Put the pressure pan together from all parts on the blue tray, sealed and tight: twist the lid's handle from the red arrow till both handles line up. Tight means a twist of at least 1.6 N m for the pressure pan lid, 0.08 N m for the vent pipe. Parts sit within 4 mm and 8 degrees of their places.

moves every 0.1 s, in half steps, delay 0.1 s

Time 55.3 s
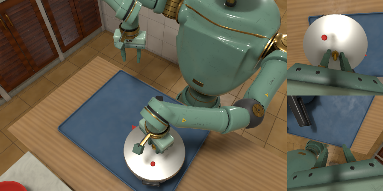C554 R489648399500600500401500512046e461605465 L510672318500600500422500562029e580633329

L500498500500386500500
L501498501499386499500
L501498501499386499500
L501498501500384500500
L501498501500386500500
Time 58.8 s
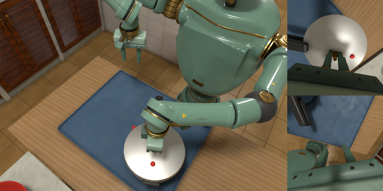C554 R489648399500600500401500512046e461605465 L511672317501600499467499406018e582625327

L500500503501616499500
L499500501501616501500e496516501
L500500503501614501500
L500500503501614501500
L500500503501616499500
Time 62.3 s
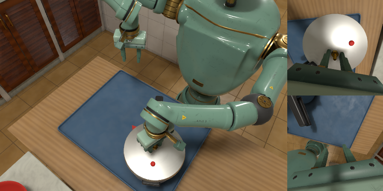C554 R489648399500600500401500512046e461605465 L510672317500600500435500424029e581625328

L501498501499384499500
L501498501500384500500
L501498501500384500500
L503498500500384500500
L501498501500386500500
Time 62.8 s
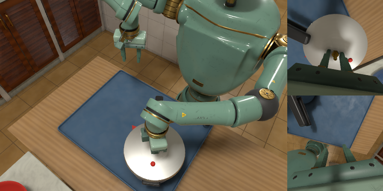C554 R489648399500600500401500512046e461605465 L511672318501600500537499407029e582619328

L501498499500386500500
L501498499500386500500
L501498501500386500500
L500498503500386500500e495472510
L500498503499392499500
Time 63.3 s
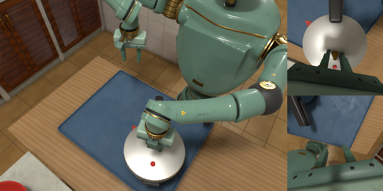C554 R489648399500600500401500512046e461605465 L511672318501600501600499501029e581612330

L500498500500434500500
L500498500500476500486
hold
hold
L500500500499502501500
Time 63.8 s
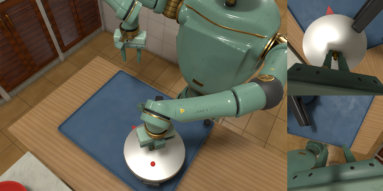C554 R489648399500600500401500512046e461605465 L511672318501600501595498531018e581611331

L500500500499510501500
L501500501500550500500
L501500501500592500500
L500500503501612501500
L500500503503616500500
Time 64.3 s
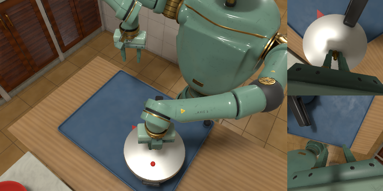C554 R489648399500600500401500512046e461605465 L511672318501600500599499484018e582614329

L501500501501616499500e500518497
L501500501500614500500
L500500500500614500500
L500500500501616499500
L500500500501616501500
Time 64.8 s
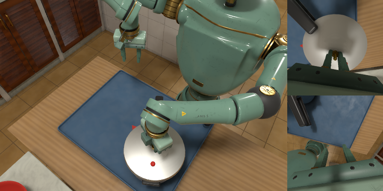C554 R489648399500600500401500512046e461605465 L511672318501600500520499402018e582620328

L500500500501614501500
L500500500500614500500
L500500500500614500500
L500500500500616500500
L500500500500616500500
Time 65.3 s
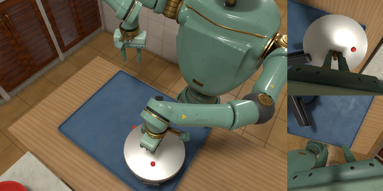C554 R489648399500600500401500512046e461605465 L510672317501600500430500428018e581627328

L500500500501614501500
L500500500501614501500
L500500500500616500500
L500502500500616500500
L499502501500614500500
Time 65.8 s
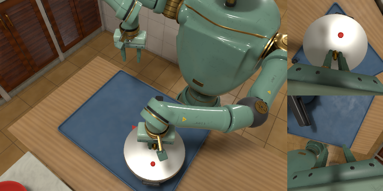C554 R489648399500600500401500512046e461605465 L510672318500600500404500529018e580633329

L499502501500614500500
L500502500501616501500
L500502500501616501500
L500502500500614500500
L500500500500608500500
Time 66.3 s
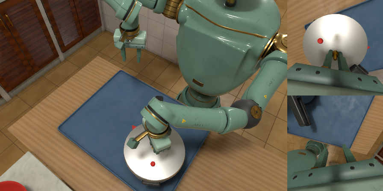C554 R489648399500600500401500512046e461605465 L510672318500600500481500598018e578639331

L500500500500568500500
hold
hold
hold
L500500500500500500515
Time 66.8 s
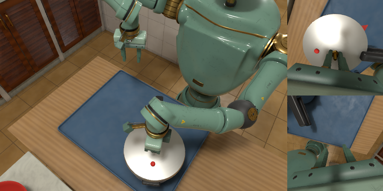C554 R489648399500600500401500512046e461605465 L510672318500600500522500598018e577640332

L500500500500500500511
hold
hold
L501500501500474500500
L501498501500428500500
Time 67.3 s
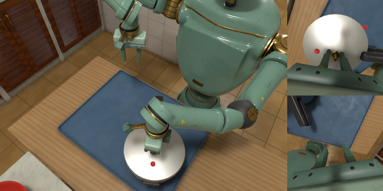C554 R489648399500600500401500512046e461605465 L510672318500600500520500598029e577640332

L501498501500396500500
L501498501500384500500
L501498501500384500500
L501498499499384501500
L501500501500384500500
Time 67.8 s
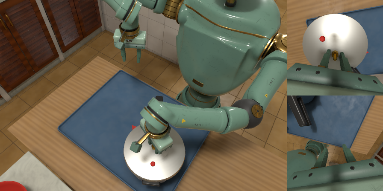C554 R489648399500600500401500512046e461605465 L510672318500600500429500570029e580634329

L501498501500384500500
L500498500500386500500
L501498501500386500500
L501498501500384500500
L501498501499384499500
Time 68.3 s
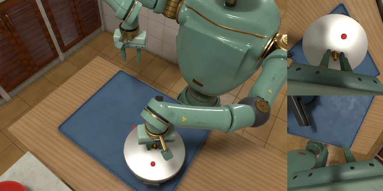C554 R489648399500600500401500512046e461605465 L510672318500600500405500469029e581629328

L501498501500386500500
L500498500500386500500
L500498500500386500500
L499498501500384500500
L501498501500384500500
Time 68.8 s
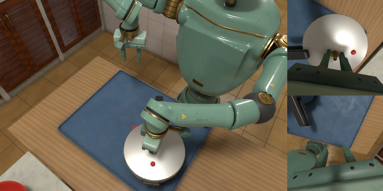C554 R489648399500600500401500512046e461605465 L511672318501600500483500401029e582622328

L501498501500386500500
L501498501500386500500
L501500501500386500500
L500498500500384500500e498470507
L500498500500384500500
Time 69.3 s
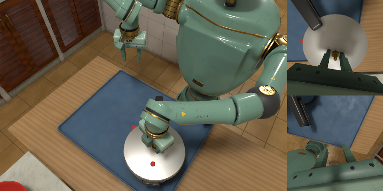C554 R489648399500600500401500512046e461605465 L511672318501600500579499439029e582616329

L501498501499384499500
L501500501499386499500
L501498499499412501500
L503498500499458501500
L501498501500490500497
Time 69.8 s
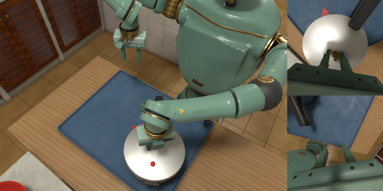C554 R489648399500600500401500512046e461605465 L511672318501600500596499529029e581611330

hold
L500500500500500500497
hold
L503498500500500500497
hold
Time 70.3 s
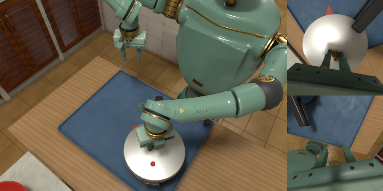C554 R489648399500600500401500512046e461605465 L510672318501600500595499530020e581611330

L501498501500500500497
hold
L501498501500500500497
hold
L501498501500526500500
L501498501501572501500
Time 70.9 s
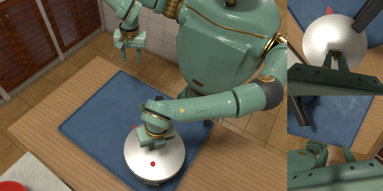C554 R489648399500600500401500512046e461605465 L511672318501600500596499528018e581611330

L501498501501604501500
L501498501500614500500e500518494
L501498501500614500500
L501498501500612500500
L501498501501612499500
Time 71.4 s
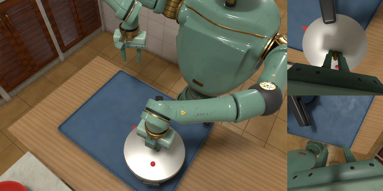C554 R489648399500600500401500512046e461605465 L511672318501600500570499428018e582617328

L501498501501614499500
L501498501501614501500
L500498500501612501500
L500498500500614500500
L500498500500614500500
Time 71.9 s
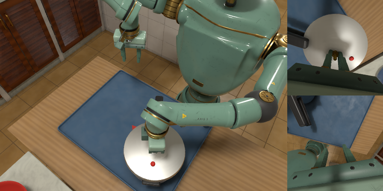C554 R489648399500600500401500512046e461605465 L511672318501600500481500402018e582624328

L500498500500614500500
L500498500500614500500
L500498500500614500500e497514503
L500498503500614500500
L500498503500608500500
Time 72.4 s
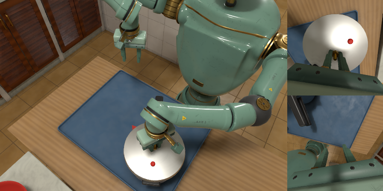C554 R489648399500600500401500512046e461605465 L510672318500600499404500471018e581630328

L501498501501600501500
L501498501501590501500
L500498500500578500500
L500498500500566500500
L500498503500554500500
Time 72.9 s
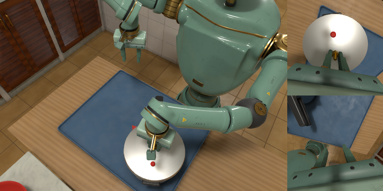C554 R489648399500600500401500512046e461605465 L510672318500600500418500557021e580634329

L501500501500538500500
L501500501500518500497
hold
hold
hold
hold
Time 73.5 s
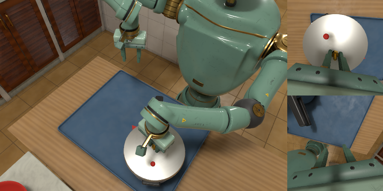C554 R489648399500600500401500512046e461605465 L510672318500600500429500570021e579635329

L501500501500500500513
hold
hold
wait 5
L501496501
hold
